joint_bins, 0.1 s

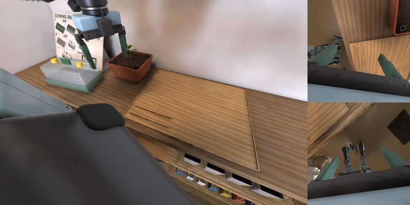R joints 138 32 -59 120 -56 115 -81, 339 -137 271, 0 0 -100, 0 -100 0, 110. L joints 49 119 4 121 -55 93 -62, 342 420 229, 0 0 -100, 100 -1 0, 109. Torso joints 327. Base. Head 46 48. Camera 195 57 406, 47 48 -74, 72 -70 0

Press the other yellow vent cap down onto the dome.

128 128 128 128 128 128 128 255 128 128 128 128 128 128 128 252 128 128 128 128 128 128
